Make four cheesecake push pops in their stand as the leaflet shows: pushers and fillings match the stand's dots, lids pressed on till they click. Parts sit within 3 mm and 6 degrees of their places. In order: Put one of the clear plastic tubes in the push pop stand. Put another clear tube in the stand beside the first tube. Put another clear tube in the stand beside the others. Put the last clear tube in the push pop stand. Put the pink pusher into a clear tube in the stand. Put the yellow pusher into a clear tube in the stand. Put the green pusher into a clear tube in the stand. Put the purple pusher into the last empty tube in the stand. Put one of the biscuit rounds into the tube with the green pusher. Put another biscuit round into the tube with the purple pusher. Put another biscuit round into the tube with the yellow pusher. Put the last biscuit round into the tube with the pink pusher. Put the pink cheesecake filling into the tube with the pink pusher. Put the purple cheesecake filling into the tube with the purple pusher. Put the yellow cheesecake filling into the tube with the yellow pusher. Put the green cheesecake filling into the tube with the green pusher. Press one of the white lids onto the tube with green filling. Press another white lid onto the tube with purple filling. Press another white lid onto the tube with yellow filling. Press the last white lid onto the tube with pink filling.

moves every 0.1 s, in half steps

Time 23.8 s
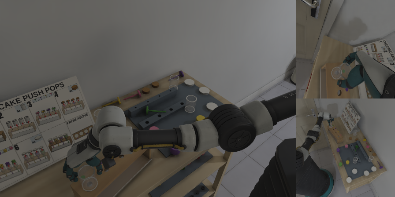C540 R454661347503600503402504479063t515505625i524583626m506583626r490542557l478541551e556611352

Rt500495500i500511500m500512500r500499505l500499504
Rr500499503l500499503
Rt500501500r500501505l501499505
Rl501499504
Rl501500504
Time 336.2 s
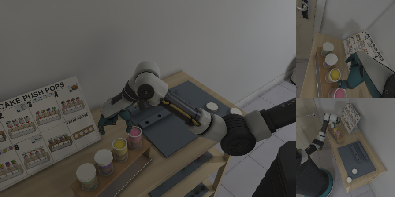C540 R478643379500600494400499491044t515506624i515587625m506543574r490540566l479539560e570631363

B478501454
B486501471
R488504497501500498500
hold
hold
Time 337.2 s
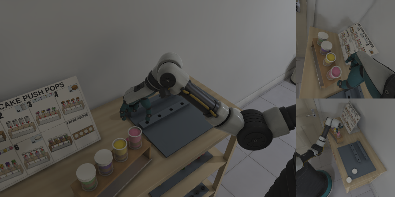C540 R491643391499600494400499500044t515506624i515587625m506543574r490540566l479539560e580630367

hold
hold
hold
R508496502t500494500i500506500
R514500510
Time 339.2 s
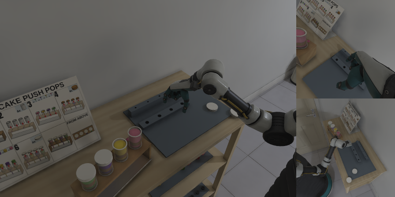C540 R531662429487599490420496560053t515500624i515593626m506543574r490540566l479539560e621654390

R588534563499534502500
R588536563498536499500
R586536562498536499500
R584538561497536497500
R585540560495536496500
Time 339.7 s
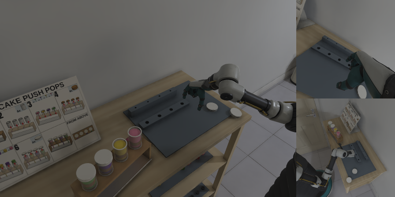C540 R553671445484598492442497581053t515500624i515593626m506543574r490540566l479539560e647652403

R582538561495538496500
R582538561497540497500
R576536561497540497500
R570534560499538498500
R563534555498534499500
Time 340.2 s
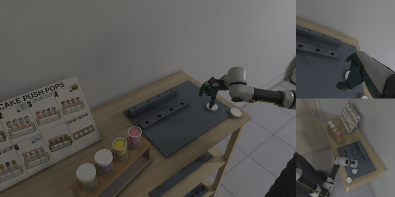C540 R572681460484598494471501596053t515500624i515593626m506543574r490540566l479539560e665642415

R557536547500528500500
R544542535500522500500
R529546523502514499500
R514544510502508499500
R504538501
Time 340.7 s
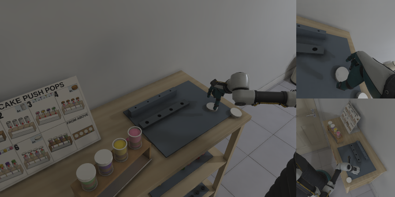C540 R582692469483599497487501599053t515500624i515593626m506543574r490540566l479539560e669640414

R501528498
R501518498500500500500
R501510496
hold
hold
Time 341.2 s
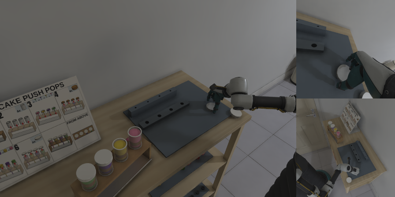C540 R583697468483599497488501599053t515500624i515593626m506543574r490540566l479539560e668643411

R499498498
hold
hold
R500498500
hold
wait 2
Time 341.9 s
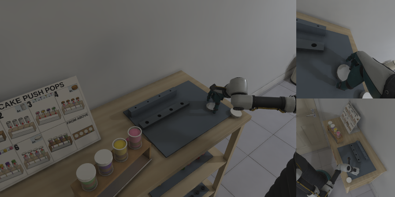C540 R583697469483599497488501599053t515500624i515593626m506543574r490540566l479539560e668643411

hold
hold
hold
R496498499
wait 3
R503500497t500505500i500495500
R507502496
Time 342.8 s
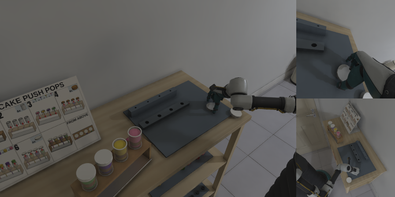C540 R583697468483599497488501599049t515503625i515590626m506543574r490540566l479539560e668644411

R509502498i500496500
Rt500504500i500496500
R501498498t500504500i500495500
Rt500504500
Rt500504500i500495500
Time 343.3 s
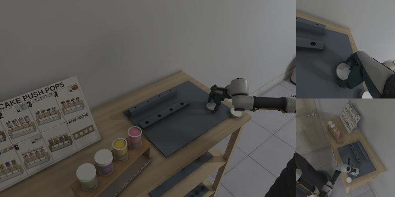C540 R584698468483599497488501599040t515509624i515584626m506543574r490540566l479539560e669643411

Rt500504500i500495500
Rt500504500i500495500
Rt500500499i500499500
Rt500504500i500495500m500500498r500500499l500500499
Rt500507500i500493499m501500497r500500497l501500497
Rt501508500i501492499m501500497
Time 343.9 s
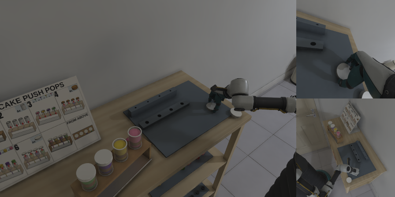C540 R584698468483599497488501599036t515511624i515580625m506543573r490540564l479539558e669643411

Rt501509499m500500497r500500497l501500497
Rm500500497r500500497
Rt500508500m500500497l500500498
Rm500500497r500500497l500501498
R501492498
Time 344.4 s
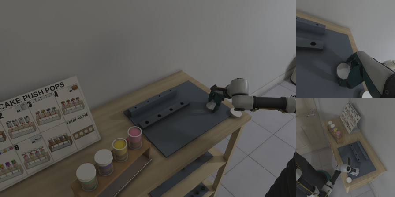C540 R584698468483599497488501599035t515511624i516580625m506544568r490540560l479539555e669643411

R501484498m500500497r500501498l500501498
R499472498
R495464496
R486458492500496500500m500501499r499501499l500501499
R472454482498492501500
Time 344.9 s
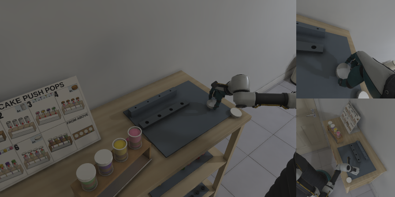C540 R583692468483599497487501599036t515511625i516580625m506544565r490541558l479541552e671640414

R456454471498486501500
R444454461498482501500
R434456454499476504500
R426452448499474504500
R420450444498470506500
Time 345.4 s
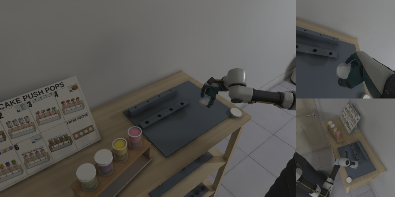C540 R571682460482598493473502596036t515511625i516580625m506544564r490541557l478541552e662644412

R415448440498468506500
R414450438496468505500
R410452437497468503500
R408458436497466503500
R407462438495464503500
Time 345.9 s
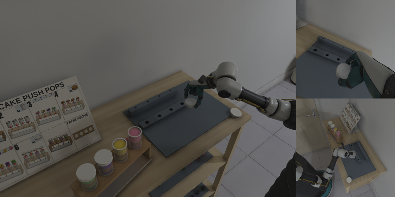C540 R548670444481597485446503584036t515511625i516580625m506544564r490541557l478541552e641652403

R409464439495464503500
R409460439495464503500
R410460435496464501500
R410458435496462501500
R409458432498460499500
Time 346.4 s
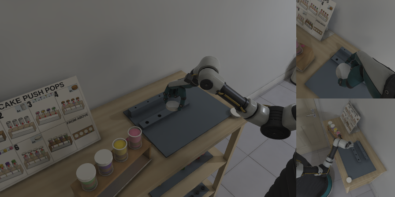C540 R525661429487596476423505563036t515511625i516580625m506544564r490541557l478541552e615651393

R411458433500460500500
R416460430500460500500
R418462429502458501500t502508499r500501500
R420464423502458501500
R423468420504458501500
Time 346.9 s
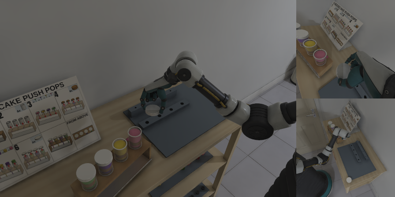C540 R504653412496596473406506532036t516512624i516580625m506544564r490542557l478541552e593640384

R426472417504458501500
R430474411505458504500t499507500
R434478410505460504500
R438478410505462504500
R445480416505464504500
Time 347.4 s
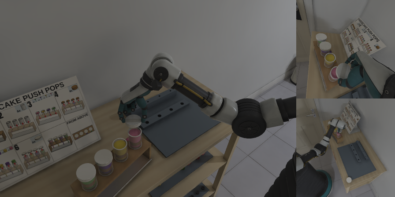C540 R488648394504597476400504501036t516511625i516579625m506544564r490542557l478541552e578625375

R454482420507466504500
R464492429507470506500
R474504437505476505500
R483516451503482503500
R490526470502488501500
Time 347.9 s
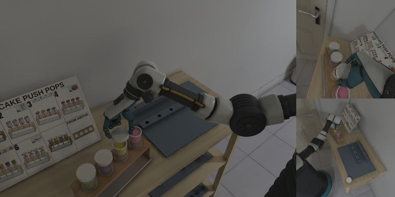C540 R478648376506598483403502475036t515511625i516579625m506544564r490542557l478541552e572616368

R496526486
R499524496
R502516499
R502508499
hold
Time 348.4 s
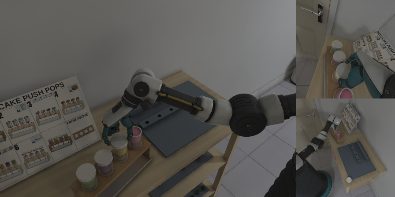C540 R477653374507598483404502472036t515511625i516579625m506544564r490542557l478541552e572616368

hold
R503498497
hold
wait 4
R503496497
R505496497
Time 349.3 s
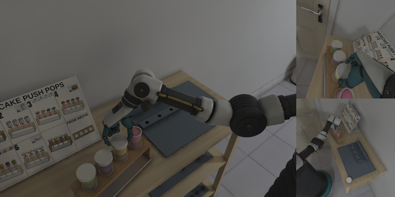C540 R477654374507598483404502472036t515511625i516579625m506544564r490542557l478541552e572616368

hold
hold
hold
R501498496502500501500
hold
R503498497504500501500
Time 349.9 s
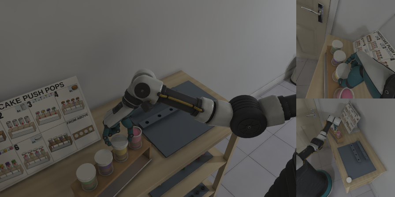C540 R478654374507598484404502472036t515511625i516579625m506544564r490542557l478541552e572617367

R503496497
R503496497504500499500
R501498498
hold
R502500499
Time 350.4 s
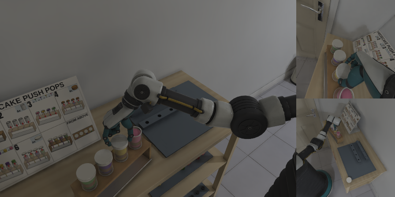C540 R478654374507599486404503472036t515511625i516579625m506544564r490542557l478541552e572617367

hold
Rt501508499
hold
hold
hold
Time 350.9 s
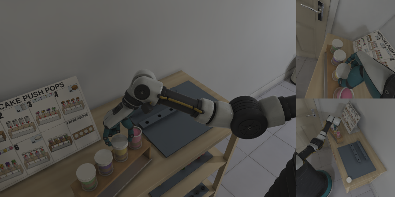C540 R478654374507599486404503472036t516512624i516580625m506544564r490542557l478541552e572617367

R502500499
R502502499
R502504499
R501502498
R501502498
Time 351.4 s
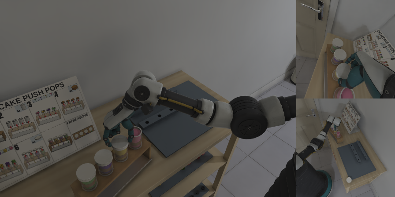C540 R478656375507599486404503472036t516512624i516580625m506544564r490542557l478541552e572617367

hold
hold
hold
R501498496t501515499i501485499m500500501l500500501
R501500496t502525496i502476495
R503500497t502530494i503471493m500500499
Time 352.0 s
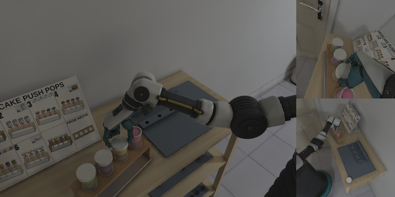C540 R477656375507599486404503472034t516512624i515578625m506544565r490542558l478541553e572617367

R503500497t502531493i503470492r500501499l500500499
R503502497i503471493
R503504497
R503504497r500500499
R503504497
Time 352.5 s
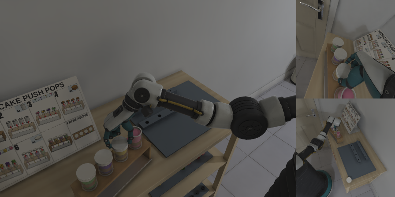C540 R478657375507599486404503472034t516513624i516579625m506544563r490543556l478541551e573618367

R503506497
R503508497
R503510497
R503512497
R503512497
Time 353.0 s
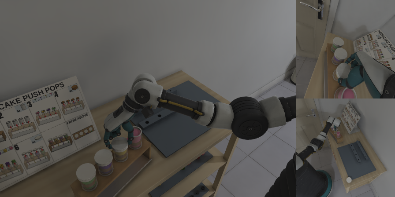C540 R478658374506599486404502472034t516513624i516578625m506544563r490543556l478541551e573618367

R503512497
hold
R502512499
hold
hold
R503512497
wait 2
R503508497
R503504497
R503500497
R503498497
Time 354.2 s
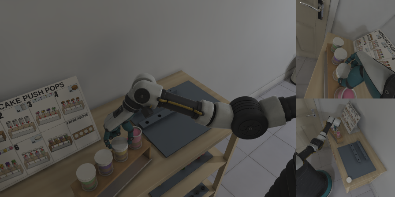C540 R478658375506599486404502472034t516513624i516578625m506544563r490543556l478541551e572618367

R503494497
R503492497
R501490496
hold
hold
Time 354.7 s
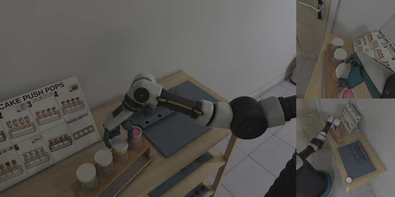C540 R478657374507599486404503472034t516513624i516578625m506544563r490543556l478541551e572617367

R502494499
hold
hold
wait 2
R503498497
R503500497
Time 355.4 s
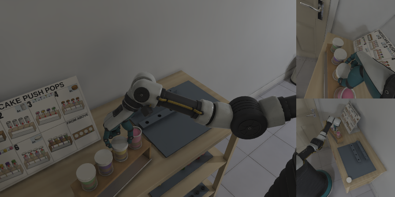C540 R478657375507599486404503472034t516513624i516578625m506544563r490543556l478541551e572617367

R503502497
R502500499
R502500499
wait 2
Rt501523496i502477495
Rt500508499i500492499
Rt500499500i500501500
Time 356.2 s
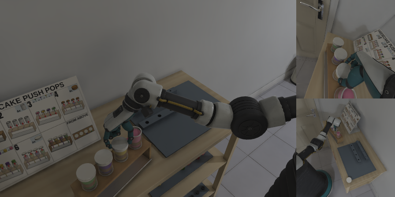C540 R478657375507599486404503472034t516513624i516579625m506544563r490543556l478541551e572618367

Rt500497500i500503500
Rt500495500i500504500
Rt499492500i499508500m500499505r500499502l500500502
Rt499495500m500499507r500498506l501498505
Rt499499500i499503500m500499507r500499504l500499504
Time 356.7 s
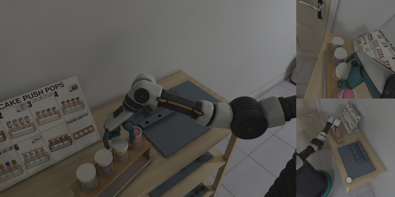C540 R478658375507599486404503472046t516505624i515588625m506543568r490542559l478540554e573618367

Ri500499500m500500505l500500502
Rm500500504r500500502l500500502
hold
Rr500500502
Rr500500502l501500502
Rr500500502
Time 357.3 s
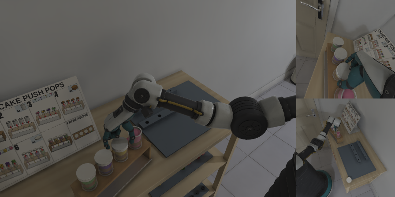C540 R478658375507599486404503472045t515506624i515587625m506543574r490541564l478540558e573618367

R501492496t500496500i500504500
R501484496r500499501l500499501
R502472499500502500500t500497500r500499501
R505462504498504499500
R511456512496510499500r500500501
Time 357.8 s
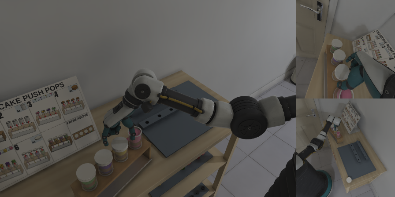C540 R478653375507599485403503474050t515502624i515591625m506543574r490540566l478539560e572617367

R517456521494516498500
R527464530490522497500
R533474537489526495500
R542486543487530494500
R546492549485534494500
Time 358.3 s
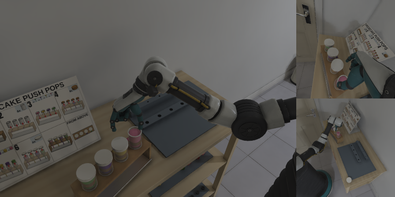C540 R485646384505597475400504495050t515502624i515591625m506543574r490540566l478539560e576623370

R554500553485536494500
R559506554485538494500
R566510554486538492500
R566510552486538492500
R569510549487540494500
